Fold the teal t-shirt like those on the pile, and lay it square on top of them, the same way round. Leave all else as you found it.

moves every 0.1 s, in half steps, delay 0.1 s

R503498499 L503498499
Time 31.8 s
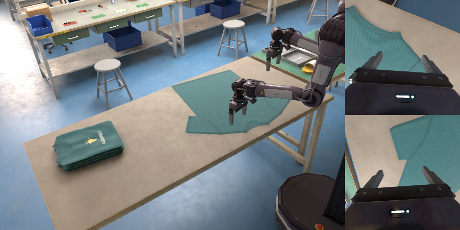C536 R641737690500600500430500429110e708697635 L571767600500600500430500429110e647701549

L502498501
L502496507502506501500
L500492515501514503500
L499488525501524504500
L499484537503532505500
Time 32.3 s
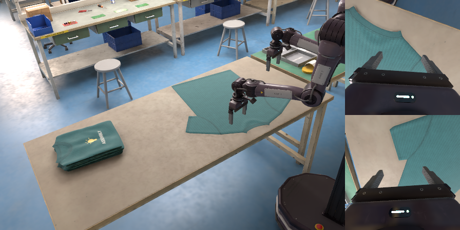C536 R641737690500600500430500429110e708697635 L571766602499600501425500434110e645701550

L500480546505542506500
L502474555504552508500
L501470563503560509500
L505466573505568512500
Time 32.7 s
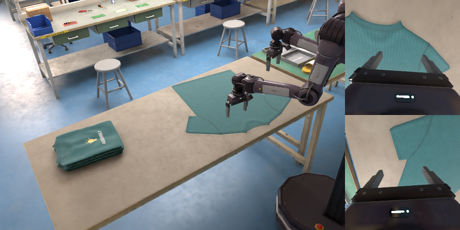C536 R641737690500600500430500429110e708697635 L571763611496600504409497459110e643701552

L509464578504576514500e480494523
L513460581501582517500e478492525
L518454585500590519500e473490525
L521452586500596521500e469488526
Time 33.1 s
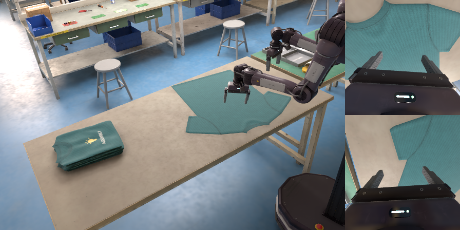C536 R641737690500600500430500429110e708697635 L572754631488599511404486523110e637699557

L526452585497602524500e468486528
L531452583494606527500e468484530
L538452581491612529500e467482532
L543452576488616532500e465480531
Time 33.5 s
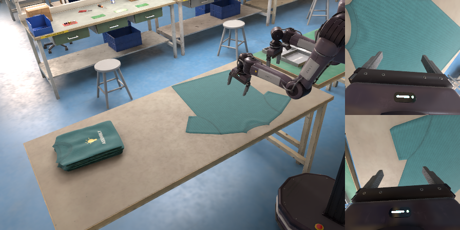C536 R641737690500600500430500429110e708697635 L578744650481596519453474584110e630696562

L546450575487620536500e461476530
L544448574490616541500
L535450569498590539500
L525462554507560531500e429460501
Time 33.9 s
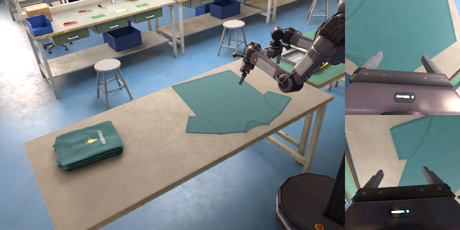C536 R641737690500600500430500429110e708696635 L586734665476593528533481592110e623692566

L523480534508546521500e425456493
L521498513504542516500e428452490
L524510497500540513500e433450488
L531508495500538508500e439444494
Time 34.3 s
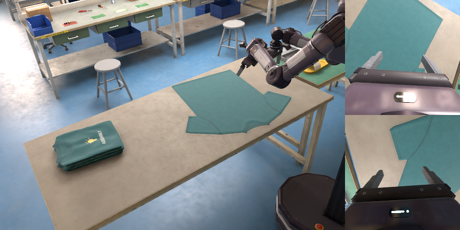C536 R641737690500600500430500429110e708697635 L591730673472587541570489570110e608683565

L547492502501538503500e446440504
L560482504500536500500e452436512
L557490492497534497500e456436514
L549500477493530496500e461436511
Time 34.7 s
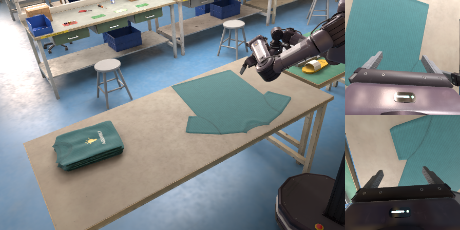C536 R641737690500600500430500429110e708696635 L601729674481586548588493547110e596670564

L547498469491530495500e467434513
L560478481493532496500e476434524
L574460498496532499500e484436537
L580454504497532501500e492436546
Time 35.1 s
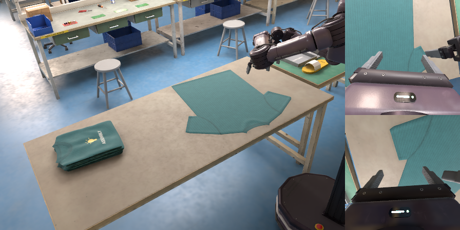C536 R641737690500600500430500429110e708696635 L612728669495588546596492525110e588656567

L574460498495530503500e496440541
L562466488495528503500e501444536
L550476480492524504500e503446532
L537482474492520504500e501450523
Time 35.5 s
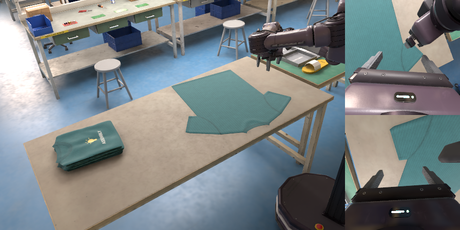C536 R641737690500600500430500429110e708697635 L629719668504590543600495501110e587639576

L529486473492518506500e502458520
L520490475492514506500e505462518
L515494478492510504500e504470514
L510494480493508502500e501472509
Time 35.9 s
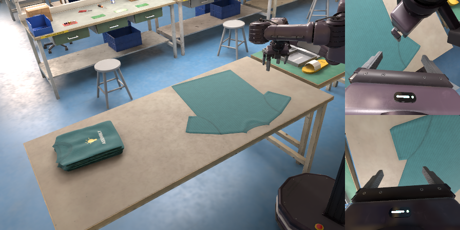C536 R641737690500600500430500429110e708696635 L634717663505592538599498490110e587632579

L507496483495506503500e502480507
L505496489497504503500e500488506
hold
hold
